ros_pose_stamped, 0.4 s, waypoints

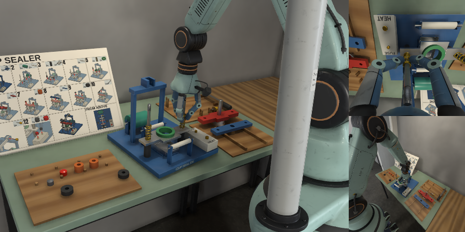R 409 29 121, 0 0 -100, 43 90 0, 13, tips 0 -15 146, 13 7 146, -12 6 146. Base. Camera -325 650 571, 71 -56 -43, -60 -80 7
pose: {position: {x: 0.4086, y: 0.0288, z: 0.1206}, orientation: {x: 0.219, y: 0.976, z: 0.001, w: 0.000}}
gripper: {position: 0.0128}
thumb: {thumb_x: 0.0000, thumb_y: -0.0146, thumb_z: 0.1460}
index: {index_x: 0.0135, index_y: 0.0070, index_z: 0.1460}
middle: {middle_x: -0.0119, middle_y: 0.0063, middle_z: 0.1464}
base: {forward: 0.0000, left: 0.0000, turn_left: 0.000}

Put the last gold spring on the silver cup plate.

pose: {position: {x: 0.4087, y: 0.0287, z: 0.1209}, orientation: {x: 0.219, y: 0.976, z: 0.001, w: 0.001}}
gripper: {position: 0.0297}
thumb: {thumb_x: 0.0000, thumb_y: -0.0245, thumb_z: 0.1463}
index: {index_x: 0.0220, index_y: 0.0121, index_z: 0.1463}
middle: {middle_x: -0.0223, middle_y: 0.0125, middle_z: 0.1467}
base: {forward: 0.0001, left: 0.0000, turn_left: 0.000}
